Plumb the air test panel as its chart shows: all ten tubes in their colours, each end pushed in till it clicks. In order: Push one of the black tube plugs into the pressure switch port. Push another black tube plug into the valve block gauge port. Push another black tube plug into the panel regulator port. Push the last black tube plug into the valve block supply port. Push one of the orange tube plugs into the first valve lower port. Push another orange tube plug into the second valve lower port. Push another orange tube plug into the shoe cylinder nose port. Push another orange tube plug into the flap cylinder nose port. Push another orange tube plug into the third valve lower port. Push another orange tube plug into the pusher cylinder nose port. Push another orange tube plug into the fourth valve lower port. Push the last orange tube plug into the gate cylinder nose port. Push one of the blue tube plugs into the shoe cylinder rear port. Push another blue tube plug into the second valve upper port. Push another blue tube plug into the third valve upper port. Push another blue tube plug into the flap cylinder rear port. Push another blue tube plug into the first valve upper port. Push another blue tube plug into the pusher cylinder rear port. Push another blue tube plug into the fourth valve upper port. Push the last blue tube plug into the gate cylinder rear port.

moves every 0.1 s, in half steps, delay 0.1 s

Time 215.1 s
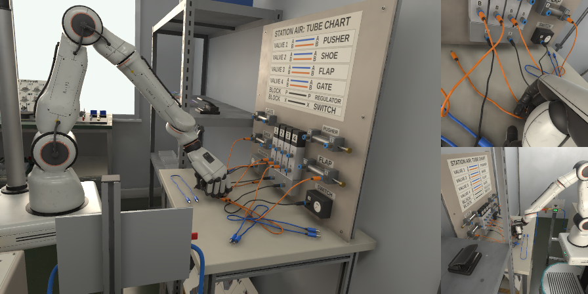C514 R500612517498597524587513453010t525544655i525589656m509562605r486557594l469555584e402476478

R497498499
hold
Ri499501501
hold
hold
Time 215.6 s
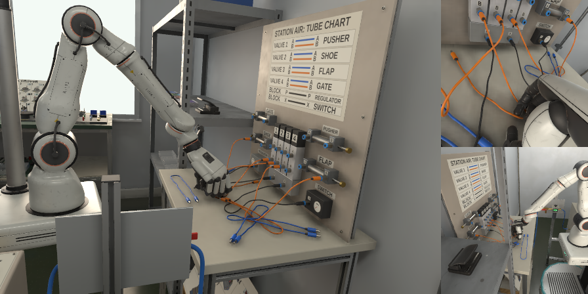C514 R500612517499597524587513453010t525544655i525589657m509562606r486557594l469555584e402476478

hold
R498500494
R497502486i500501500
R494502474
R493502464
R492502456i499501500
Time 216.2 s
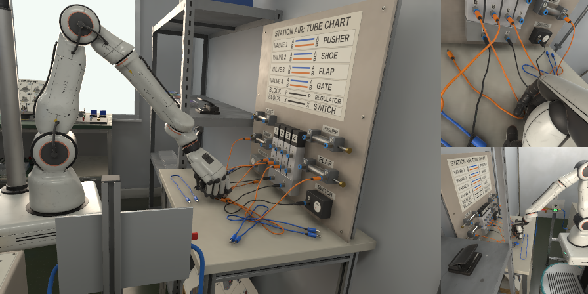C514 R499612512499597524588513454010t525544655i525589656m509562606r486557594l469555584e401475476

R490502452
R490502450
R491504448
R490504446
R490502446i499500501
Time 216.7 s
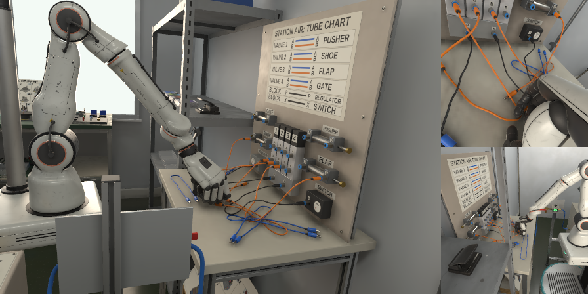C514 R498612500499597524588513454010t525544655i525590656m509562606r486557594l469555584e396475473

R490504446
R490504446
R490506446
R490506446
R490504452
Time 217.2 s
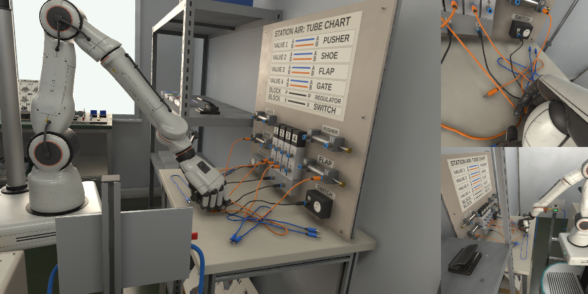C514 R497612487499597524588513455010t525544655i525589656m509562606r486557594l469555584e394474470

R491504471
hold
hold
hold
hold
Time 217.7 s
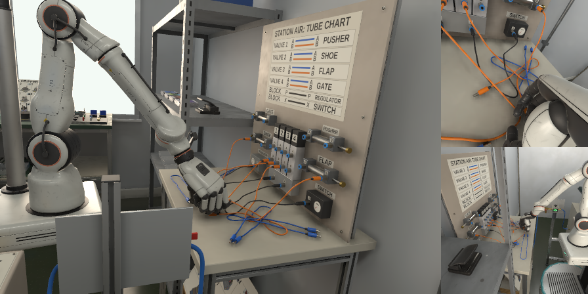C514 R497612484499597524588512454010t525544655i525588656m509562606r486557594l469555584e393474470

hold
hold
Ri498502502
hold
hold
